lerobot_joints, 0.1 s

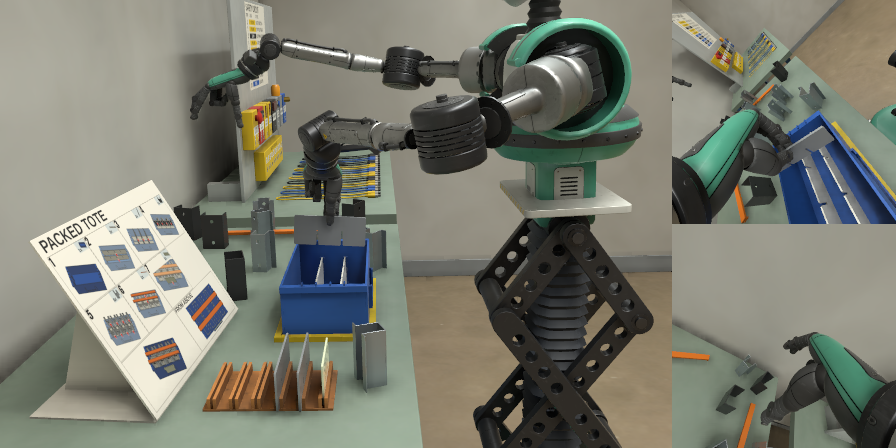R joints 90 39 -72 52 64 -56 19, 726 -349 331, 20 -2 -98, 97 -9 21, 96, tips 15 -12 123, 23 106 124, 6 106 125, -10 40 66, -21 39 59. L joints 77 47 -84 106 101 -52 -42, 428 36 167, 7 -7 -99, 1 100 -7, 0, tips 15 -40 123, 22 -51 125, 7 -51 125, -10 -43 56, -22 -42 51. Torso joints 357. Base. Camera 329 1396 507, 6 -97 -25, -100 -5 -4
{"right_j1.pos": 90.4, "right_j2.pos": 39.4, "right_j3.pos": -72.2, "right_j4.pos": 52.1, "right_j5.pos": 63.6, "right_j6.pos": -55.9, "right_j7.pos": 19.3, "right_grip.pos": 100, "right_thumb_x.pos": 15.2, "right_thumb_y.pos": -12.3, "right_thumb_z.pos": 123.0, "right_index_x.pos": 23.2, "right_index_y.pos": 105.6, "right_index_z.pos": 124.3, "right_middle_x.pos": 5.9, "right_middle_y.pos": 106.4, "right_middle_z.pos": 125.3, "right_ring_x.pos": -9.6, "right_ring_y.pos": 40.4, "right_ring_z.pos": 66.3, "right_little_x.pos": -21.3, "right_little_y.pos": 38.6, "right_little_z.pos": 59.5, "left_j1.pos": 76.6, "left_j2.pos": 47.4, "left_j3.pos": -84.4, "left_j4.pos": 105.7, "left_j5.pos": 101.3, "left_j6.pos": -51.8, "left_j7.pos": -42.0, "left_grip.pos": 0, "left_thumb_x.pos": 15.0, "left_thumb_y.pos": -39.9, "left_thumb_z.pos": 123.5, "left_index_x.pos": 22.4, "left_index_y.pos": -51.3, "left_index_z.pos": 125.1, "left_middle_x.pos": 6.9, "left_middle_y.pos": -51.4, "left_middle_z.pos": 124.9, "left_ring_x.pos": -10.2, "left_ring_y.pos": -42.6, "left_ring_z.pos": 55.6, "left_little_x.pos": -22.0, "left_little_y.pos": -41.8, "left_little_z.pos": 50.6, "t1.pos": 357.3, "forward.pos": 0.0, "left.pos": 0.0, "turn_left.pos": 0.0}

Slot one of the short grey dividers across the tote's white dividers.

{"right_j1.pos": 90.4, "right_j2.pos": 39.4, "right_j3.pos": -72.2, "right_j4.pos": 52.0, "right_j5.pos": 63.6, "right_j6.pos": -55.9, "right_j7.pos": 19.3, "right_grip.pos": 100, "right_thumb_x.pos": 14.9, "right_thumb_y.pos": -12.0, "right_thumb_z.pos": 123.1, "right_index_x.pos": 22.6, "right_index_y.pos": 105.7, "right_index_z.pos": 124.2, "right_middle_x.pos": 5.5, "right_middle_y.pos": 106.4, "right_middle_z.pos": 125.3, "right_ring_x.pos": -9.6, "right_ring_y.pos": 40.6, "right_ring_z.pos": 66.3, "right_little_x.pos": -21.1, "right_little_y.pos": 38.4, "right_little_z.pos": 60.0, "left_j1.pos": 76.1, "left_j2.pos": 47.4, "left_j3.pos": -85.0, "left_j4.pos": 106.1, "left_j5.pos": 99.7, "left_j6.pos": -51.0, "left_j7.pos": -42.0, "left_grip.pos": 0, "left_thumb_x.pos": 18.4, "left_thumb_y.pos": -75.8, "left_thumb_z.pos": 102.6, "left_index_x.pos": 18.7, "left_index_y.pos": -32.1, "left_index_z.pos": 114.6, "left_middle_x.pos": 3.7, "left_middle_y.pos": -32.3, "left_middle_z.pos": 112.4, "left_ring_x.pos": -10.5, "left_ring_y.pos": -42.1, "left_ring_z.pos": 55.9, "left_little_x.pos": -21.5, "left_little_y.pos": -41.8, "left_little_z.pos": 50.5, "t1.pos": 357.3, "forward.pos": -0.1, "left.pos": 0.0, "turn_left.pos": 0.0}
